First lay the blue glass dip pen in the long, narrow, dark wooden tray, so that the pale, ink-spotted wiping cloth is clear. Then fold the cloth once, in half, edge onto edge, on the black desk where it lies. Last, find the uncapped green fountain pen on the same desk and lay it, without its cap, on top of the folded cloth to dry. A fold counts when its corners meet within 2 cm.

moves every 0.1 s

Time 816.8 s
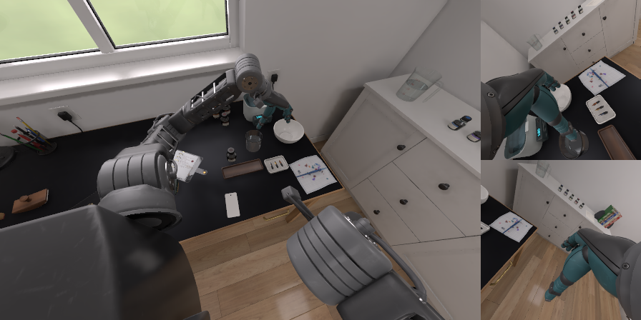C557 R550594266500600501595500530096t515488623i521606624m504606625r487607622e569545178 L532604362500600500405500470096t515512623i521394624m504394625r487393622e434606352

hold
Rm500498500
Ri498500500m500481499r500489501
Ri496500500m500456485r500458494
Ri495500500m502444462r502436467
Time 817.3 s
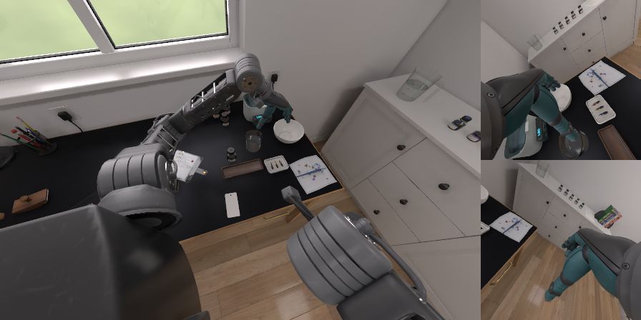C557 R550594266500600501595500530086t515488623i518605624m504574618r487579621e569545178 L532604362500600500405500470096t515512623i521394624m504394625r487393622e434606352

Rm502458456r503448447
Ri498500500m502481468r502476456
Rr501496478
Rm500498493r500499493
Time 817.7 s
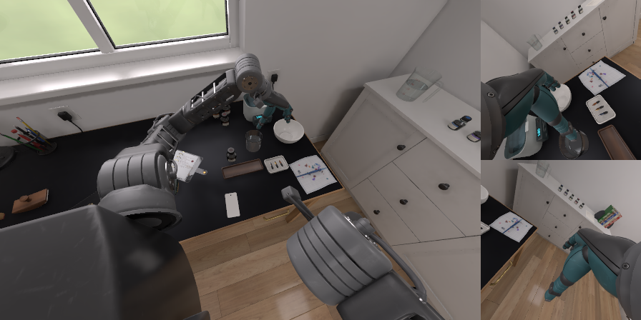C557 R550594266500600501595500530071t515488623i516605624m506544579r490540571e569545178 L532604362500600500405500470096t515512623i521394624m504394625r487393622e434606352

Rm500500495r500500495
B500501504
B500503515
B500506531
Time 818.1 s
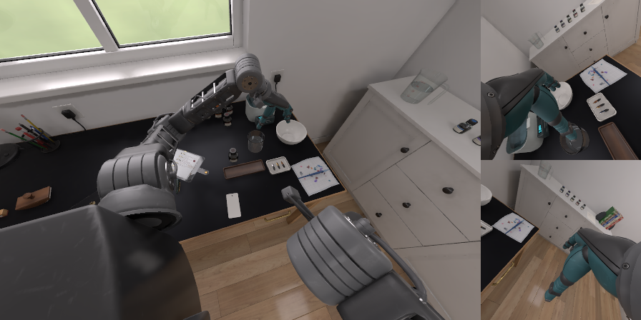C557 R549598265500600500596500529072t515488623i516605624m506544574r490540566e567549176 L531608362500600500404500471096t515512623i521394624m504394625r487393622e435610353

B500508546
B501510558
B501512566
B501513571
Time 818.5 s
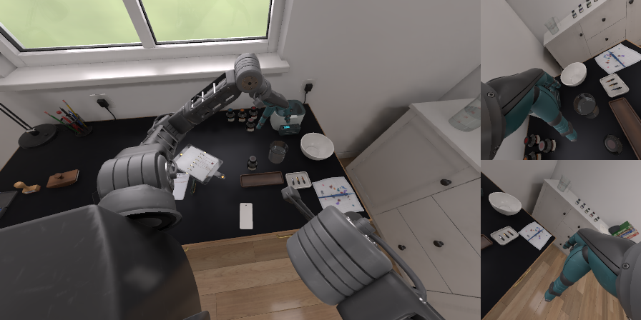C557 R548599266500600500595500532072t515488623i516605624m506544574r490540566e568550175 L528610362500600500405500468096t515512623i521394624m504394625r487393622e434611350

B503513572
B504513570
B503512564
B503510555
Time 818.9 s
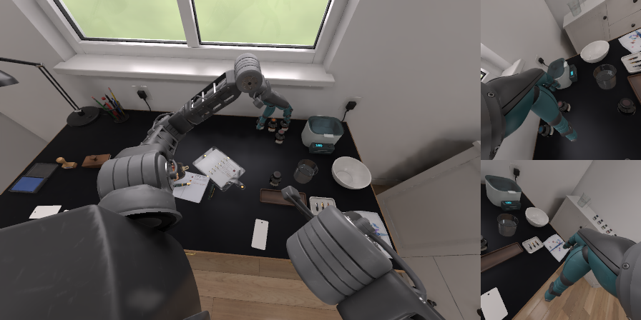C557 R543596264500600500595500531072t515488623i516605624m506544574r490540566e562547173 L524606360500600500405500469096t515512623i521394624m504394625r487393622e429608348

B503507542
B502504528
B501502512
hold
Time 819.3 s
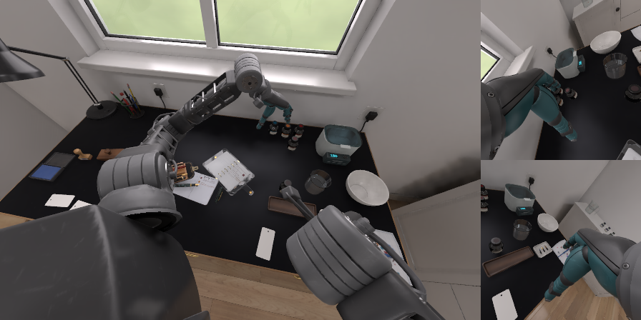C557 R548599265500600500596500529072t515488623i516605624m506544574r490540566e566549176 L531609361500600500404500471096t515512623i521394624m504394625r487393622e433611352

hold
hold
hold
hold
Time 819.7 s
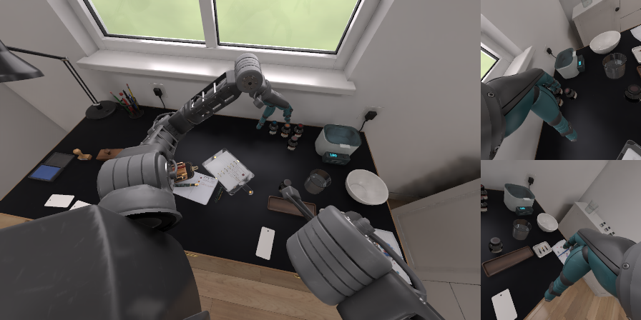C557 R548598265500600501596500529072t515488623i516605624m506544574r490540566e566549176 L531609362500600500404500471096t515512623i521394624m504394625r487393622e433610352

R510506499500496500500t500510501i499490501
R522513497500491500500t500512501i499489501
R534519495500487500500t500513501i500487501
R541523494500485500500t500510497i500487491
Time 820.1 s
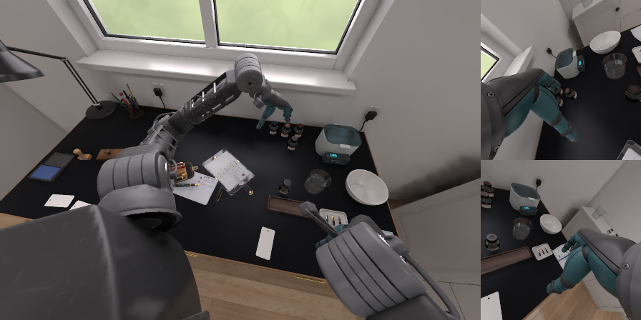C557 R559604263500600500591500542052t515501624i515592625m506544574r490540566e568553169 L531609361500600500404500471096t515512623i521394624m504394625r487393622e433610352

R546526494500483500500t500511491i500487486e503518464
R548527494501482500500t501513483i501489483
R548527494501482500500t501510485i502491490
R548528494500482500500t501511490i502490496
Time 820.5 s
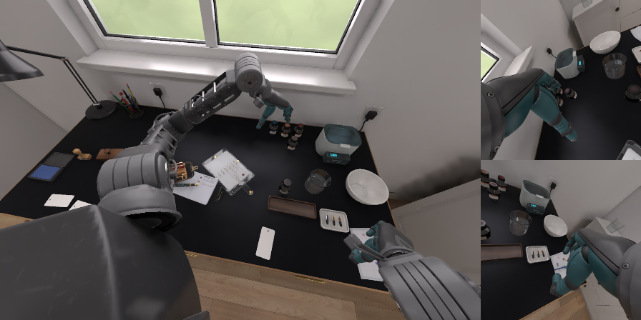C557 R579616261500600500576500564029t517515608i516576608m506544574r490540566e569562155 L531608361500600500404500471096t515512623i521394624m504394625r487393622e433610352

R548528494500481500500t500511496i501490499
R548527494501481500500t501511499i500495500e498514485
R548527494501482500500i500495500 Le500498500
R549526494501482500500t500499499i501496498m500500499r500500499
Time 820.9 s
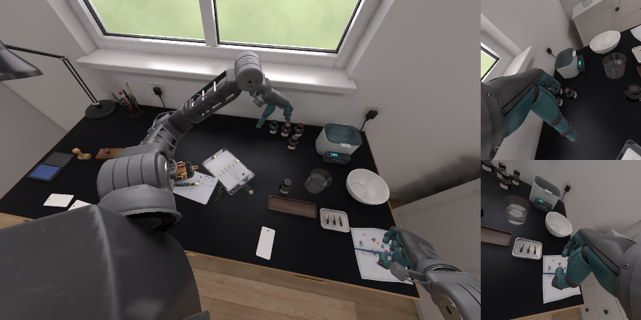C557 R599626258499600500556501583013t517527606i517568608m506544574r490540566e568567149 L531607361500600500404500471096t515512623i521394624m504394625r487393622e433610353

R548527494501482500500t500497500i501497500m501500500r500500499
R547528494500482499500t500499500i500499500r501500500
R544524494500483499500t500502501m500500501r500500501
R540522495500484499500t500503500
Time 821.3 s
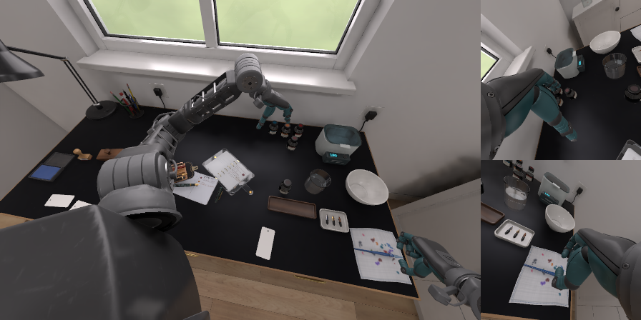C557 R619639255499600500533501594014t517526607i517566608m507544574r490540566e569577154 L531609361500600500404500471096t515512623i521394624m504394625r487393622e433610352

R534520496500487499500t500507498i501492497m500500498r500500498
R528516497500489499500t500502500i500499500m499500500r500500499
R521511498500492499500t501505499i501496499m500500499r500500499
R514507498500495499500t500498501i499504502m500500501r500500501
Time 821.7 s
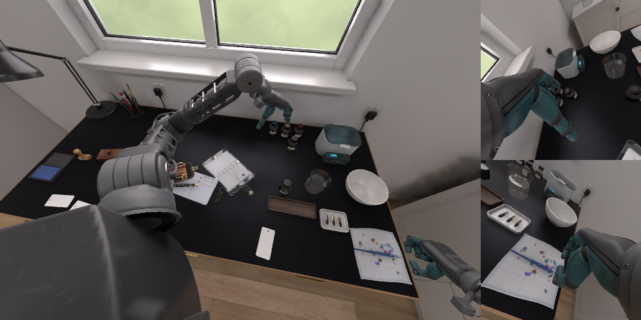C557 R630645254500600500519500598007t518531606i518562607m506543573r490540565e569585163 L531609362500600500404500471096t515512623i521394624m504394625r487393622e433610352

R507504499
R502501500500499500500
Ri500501500
hold
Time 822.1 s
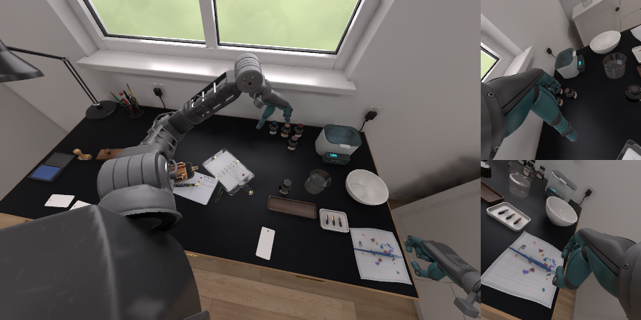C557 R631645254499600500518500598011t517528606i517565608m506543574r490540566e569586165 L531609362500600500404500471096t515512623i521394624m504394625r487393622e433610352

R499501500
R494507502
R487514505500499499500
R481520508
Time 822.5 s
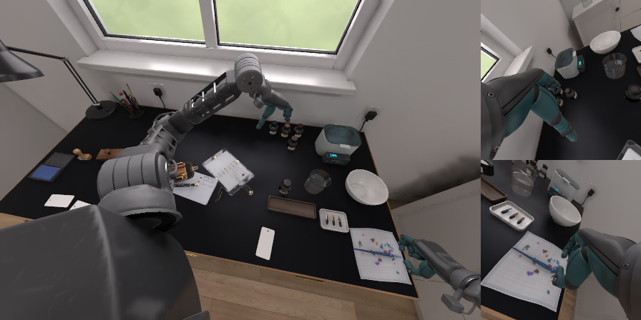C557 R627649255500600500517500599011t517528606i518565608m506543574r490540566e568587164 L531609362500600500404500471096t515512623i521394624m504394625r487393622e433610352

R480523509
R486523507
R493522503e498507502
R498518501
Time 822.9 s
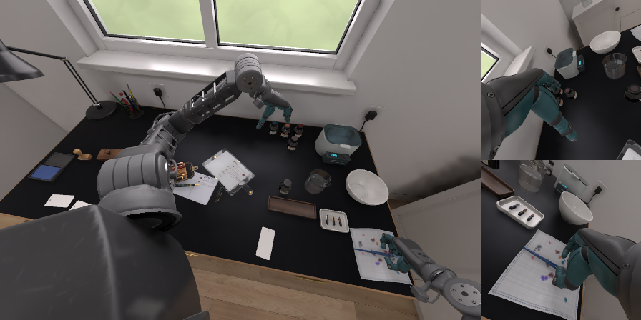C557 R622659258500600500517500599011t517528606i518565608m506543574r490540566e568591164 L531609362500600500404500471096t515512623i521394624m504394625r487393622e433610352

R500512500
R500506500
R500502500
hold
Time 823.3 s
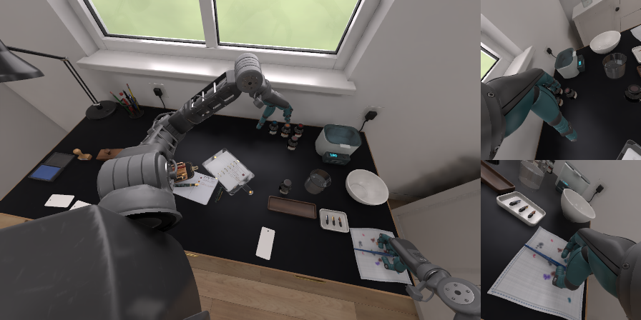C557 R622661258500600500517500599011t517528606i518565608m506543574r490540566e567592165 L531609362500600500404500471096t515512623i521394624m504394625r487393622e433610352

hold
R500502500
R500504500
R500505500
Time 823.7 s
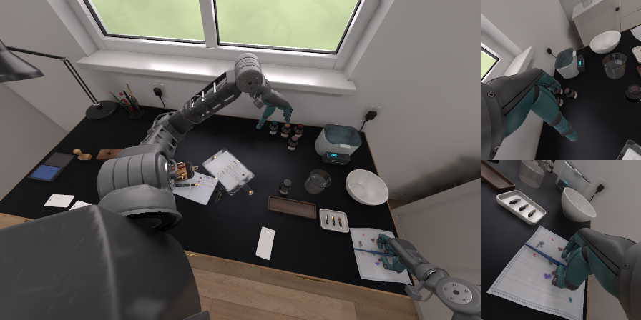C557 R622662258500600500517500599011t517528606i518565608m506543574r490540566e567593165 L531609362500600500404500471096t515512623i521394624m504394625r487393622e433610352

R500505500
R500506500
R500506500
R500506500
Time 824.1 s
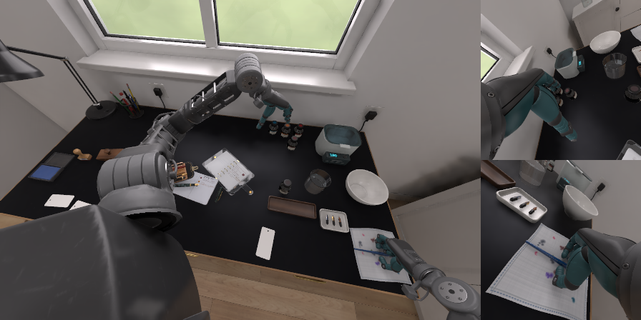C557 R622664258501600500517500599011t517528606i518565607m506543574r490540566e567594166 L531609362500600500404500471096t515512623i521394624m504394625r487393622e433610352

R500500500
R499499499
hold
hold
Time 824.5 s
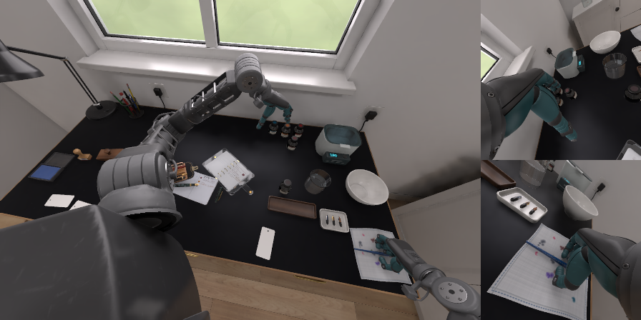C557 R622664258500600500517500599011t517528606i518565608m506543574r490540566e567594166 L531609361500600500404500471096t515512623i521394624m504394625r487393622e433610352

hold
hold
hold
R500499500
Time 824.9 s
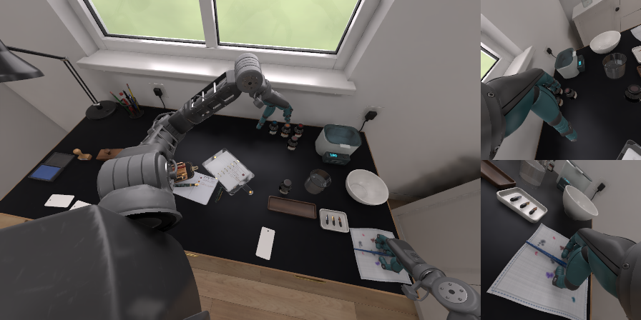C557 R622664258500600500517500599011t517528606i518565608m506543574r490540566e567594166 L531609361500600500404500471096t515512623i521394624m504394625r487393622e433610352

hold
hold
hold
Rt500505500i500495500
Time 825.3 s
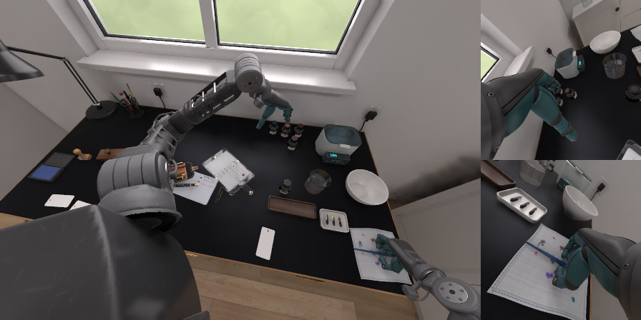C557 R622664258500600500517500599011t517528606i518565608m506543574r490540566e567594166 L531609362500600500404500471096t515512623i521394624m504394625r487393622e433610352

hold
hold
Rt500502500i500495500
Rt500501500i500495500
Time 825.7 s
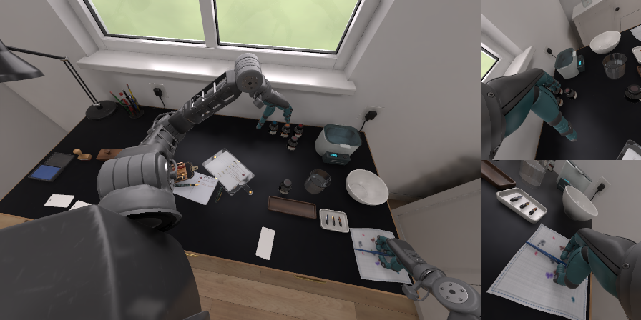C557 R622664258500600500517500599003t517533607i518559608m506543574r490540566e567594166 L531609362500600500404500471096t515512623i521394624m504394625r487393622e433610352

Rt500502500i500495500
Rt501503500i501495500
Rt501503500i501495500
Rt500500499i500499499
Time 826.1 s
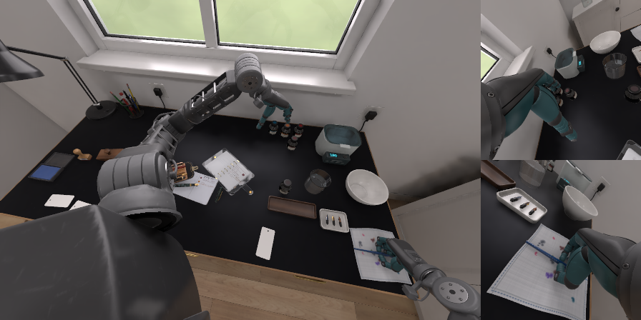C557 R622664258500600500517500599000t518535607i519555609m506543574r490540566e567594166 L531609362500600500404500471096t515512623i521394624m504394625r487393622e433610352

Rt500502498i500497498m500500499r500500499
Rt500504497i500496497m500500497r500500497
hold
Rt501505498i501495498m500500497r500500497
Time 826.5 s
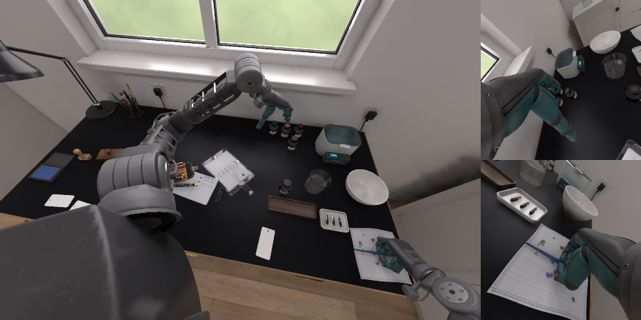C557 R622664258500600500517500599000t517535606i519555608m506544571r490540563e567594166 L531609362500600500404500471096t515512623i521394624m504394625r487393622e433610352

Rm500500497r500500497
Rm500500497
Rt500505498m500500497r500500497
hold
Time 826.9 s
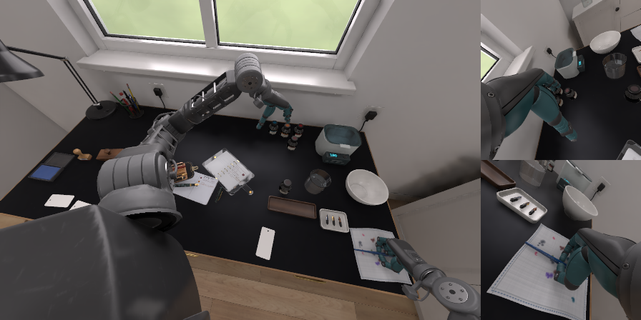C557 R622664258500600500517500599000t518535606i519554608m507544568r490540560e567594166 L531609362500600500404500471096t515512623i521394624m504394625r487393622e433610352

R500496500m500500497r500501497
R500489500
R498479501
R495470503i501495497m500501497r500501498
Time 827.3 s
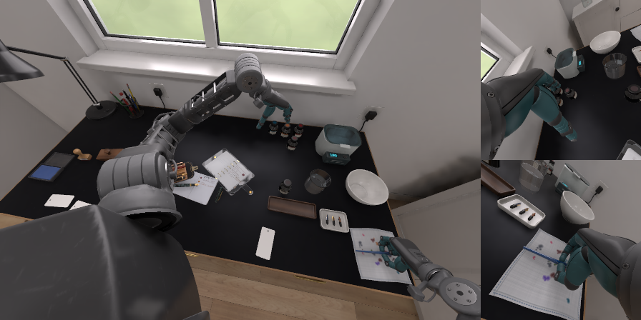C557 R621658258501600500517500599000t517535606i519554608m507544565r490541557e567592164 L531609362500600500404500471096t515512623i521394624m504394625r487393622e433610352

R485472509
R470483518501501500500
R458493523501502500500r500501499e503487497
R454497525501502500500
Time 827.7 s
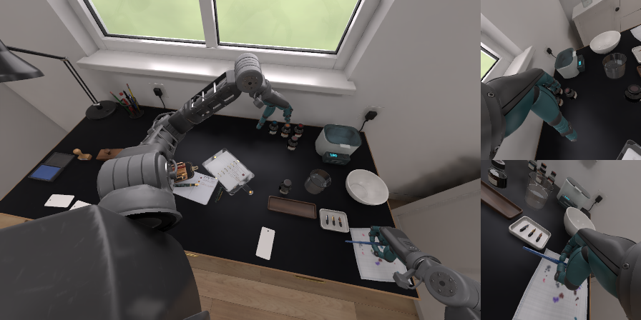C557 R608651266501600501519499598000t517535606i519554608m507545563r490542556e568586161 L531609362500600500404500471096t515512623i521394624m504394625r487393622e433610352

R455498525501502501500
R455499526501502501500
R455499526501502500500
R455499526501502500500
